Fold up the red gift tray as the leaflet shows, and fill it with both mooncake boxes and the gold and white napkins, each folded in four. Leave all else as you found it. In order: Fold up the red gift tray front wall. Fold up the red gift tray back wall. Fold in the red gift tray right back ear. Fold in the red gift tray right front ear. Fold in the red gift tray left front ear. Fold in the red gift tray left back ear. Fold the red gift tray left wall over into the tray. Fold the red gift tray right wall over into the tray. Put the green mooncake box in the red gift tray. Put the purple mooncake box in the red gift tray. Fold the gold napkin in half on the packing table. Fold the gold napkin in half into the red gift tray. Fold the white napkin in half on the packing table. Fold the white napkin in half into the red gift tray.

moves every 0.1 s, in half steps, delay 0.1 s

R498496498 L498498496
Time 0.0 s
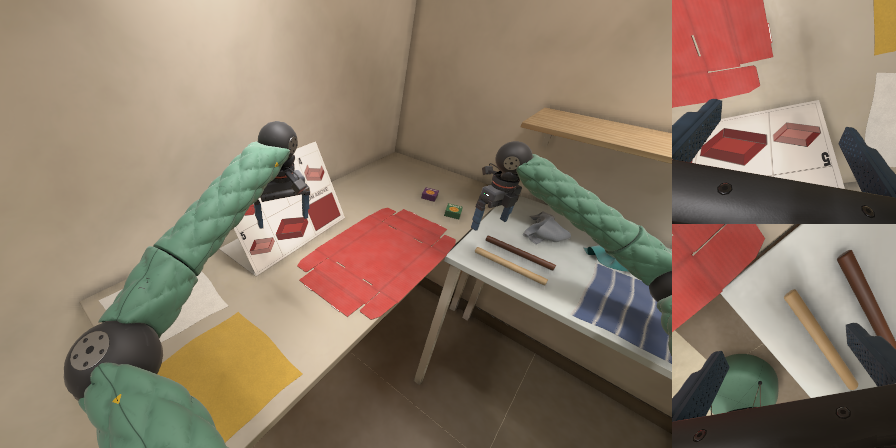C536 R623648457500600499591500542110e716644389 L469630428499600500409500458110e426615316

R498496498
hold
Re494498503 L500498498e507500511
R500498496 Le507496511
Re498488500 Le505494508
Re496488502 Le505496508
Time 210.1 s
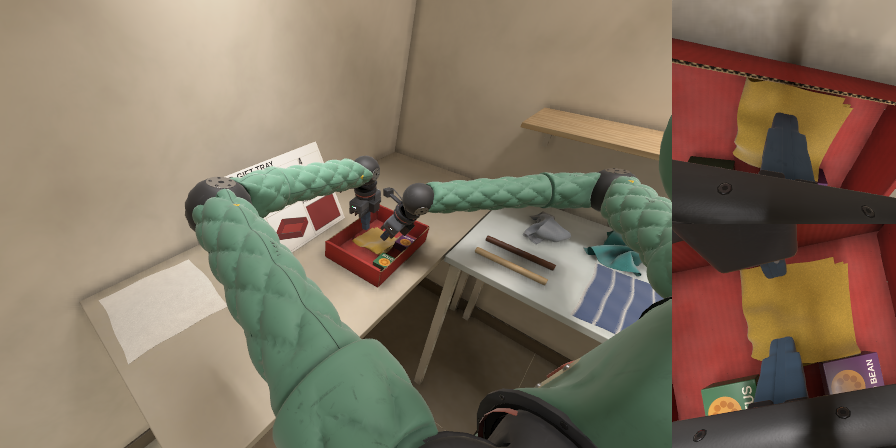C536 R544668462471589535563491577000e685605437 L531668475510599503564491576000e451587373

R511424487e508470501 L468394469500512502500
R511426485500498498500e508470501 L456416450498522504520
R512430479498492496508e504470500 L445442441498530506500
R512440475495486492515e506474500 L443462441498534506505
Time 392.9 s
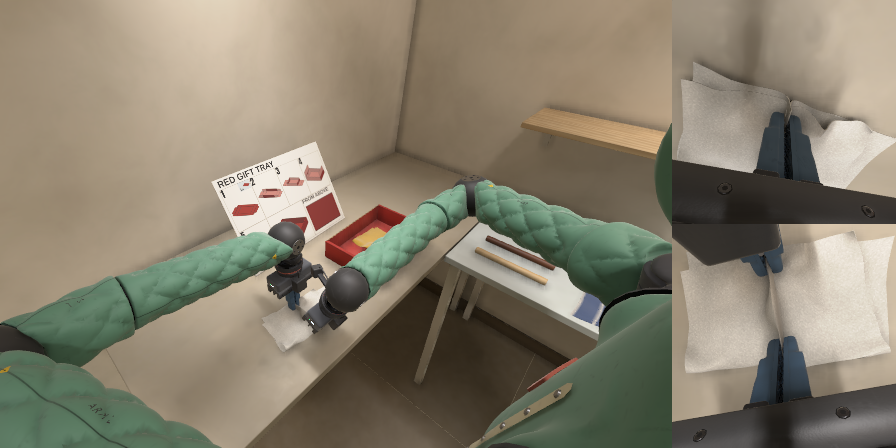C536 R492677384467589531568500574003e603619451 L478678397505600496568499573003e404596299

R502452498e498472506 L502452498
R500446500e498470506 L500446500
R500442500 L502442500
R502442500 L502442500
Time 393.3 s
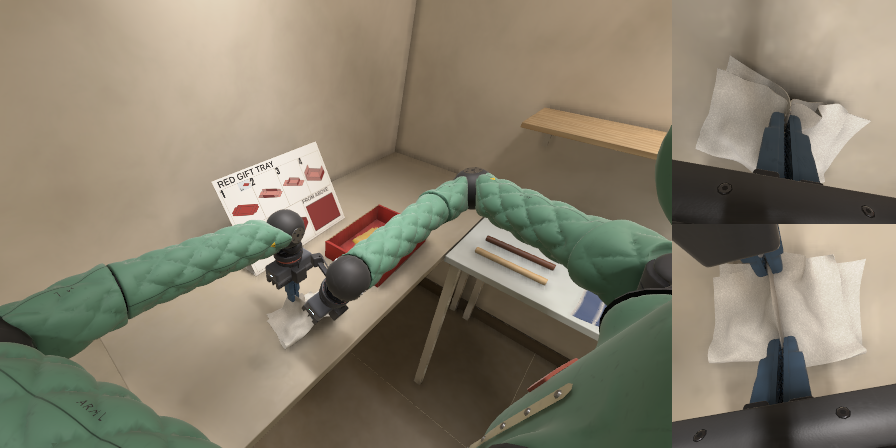C536 R492668384467589531568500574003e602613452 L478668397505600496568499573003e404591298

R502438500 L502440498
R502440498 L502442498
R500442498e496466504 L502442498
R500446498 L500442500
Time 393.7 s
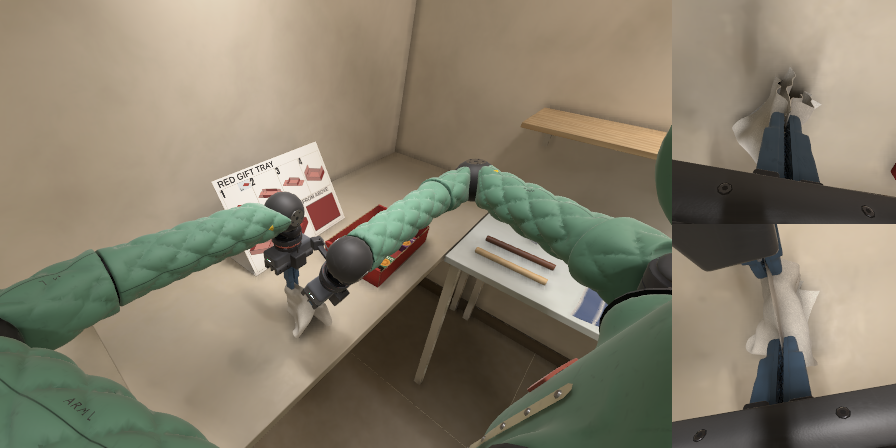C536 R492656384467589530568500574003e601607453 L478657397505600496568499573003e403586297

R502450498 L502450498
R502456498 L504456500
R502466498 L504466498
R502476498 L502474498
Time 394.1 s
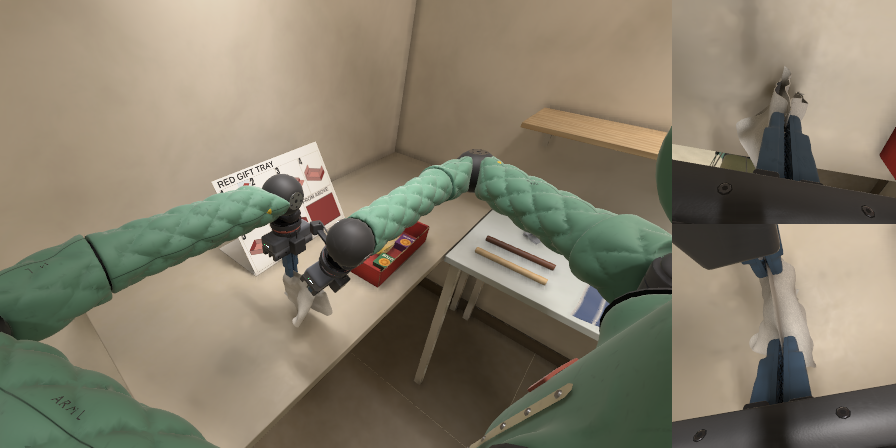C536 R492647384467589531568500574003e600601453 L478647397505600496568499573003e403581296

R502486498 L502486498
hold
hold
hold
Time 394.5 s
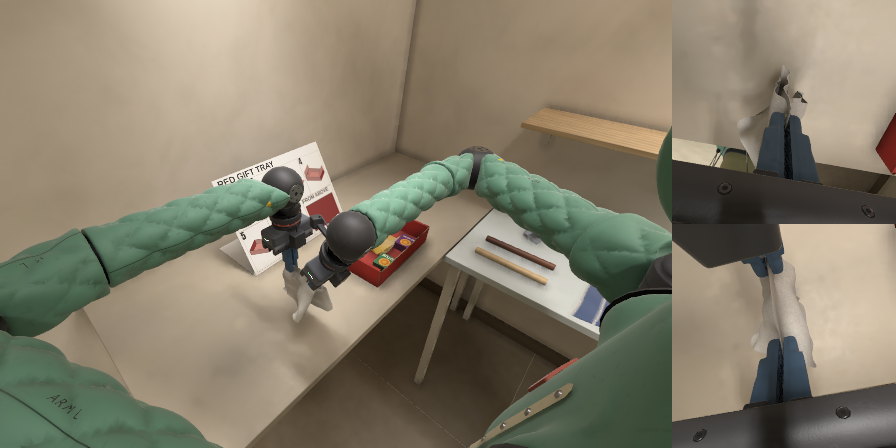C536 R492644384467589530568500574003e600599453 L478644397505600496568499573003e403579296

hold
hold
hold
R510498521500498502500 L508498519500498502500
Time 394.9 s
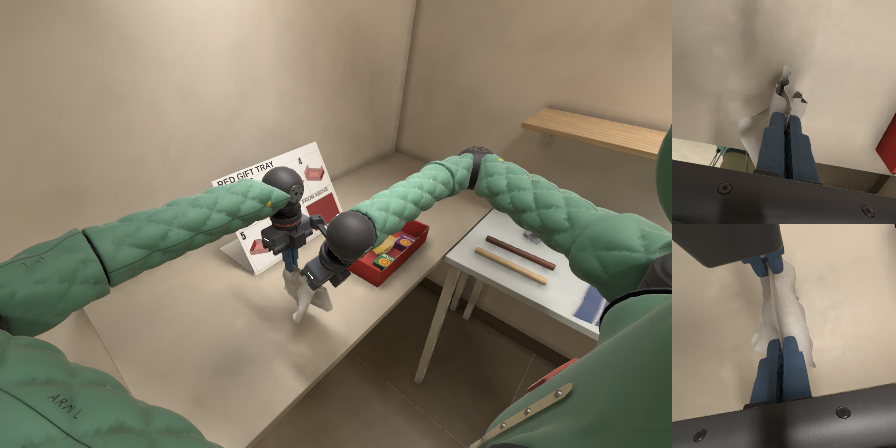C536 R492644384467589531568500574003e600599453 L478644397505600496568499573003e403579296

R520498544498496502500 L517498542498496502500e520498550
R527498558496496504500 L524500554496496504500
R527500556498496504500e576502508 L524498552498496504500
R526500554498496502500e572500506 L522498550498494502500
